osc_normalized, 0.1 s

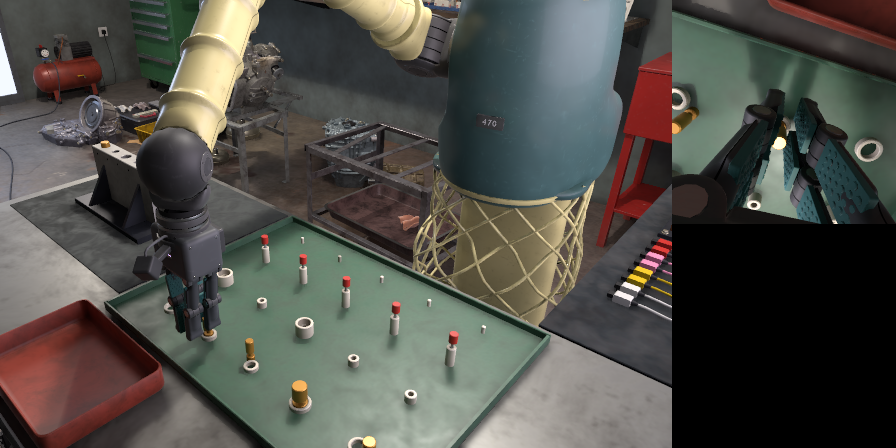R 919 -151 43, 0 0 -100, -16 -99 0, 12. Camera 1323 344 522, -74 -48 -48, -55 84 0

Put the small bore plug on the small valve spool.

[-0.001, -0.002, 0.025, 0.000, 0.000, 0.000, 0.87]
